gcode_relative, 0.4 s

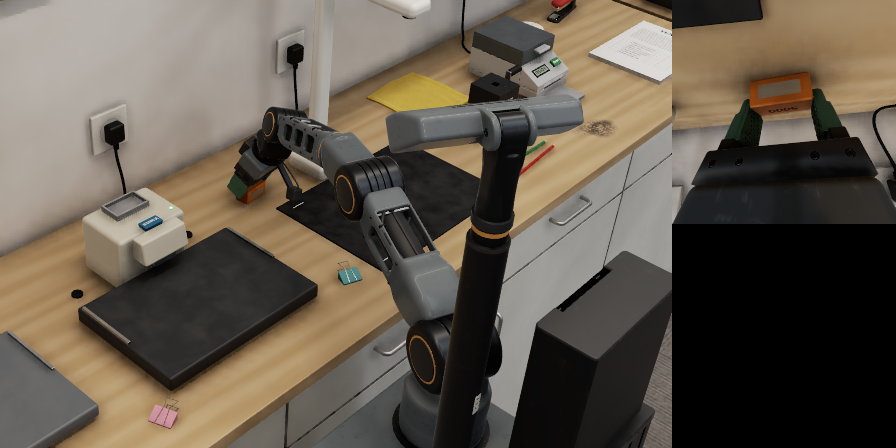R 732 -215 33, 47 6 -88, -13 99 0, 62. Camera -565 1057 1245, 52 -62 -58, -74 -67 6

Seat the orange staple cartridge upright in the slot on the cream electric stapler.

G91 G1 X0.2 Y0.1 Z2.8 A0.0 B0.0 C0.0 S49.8
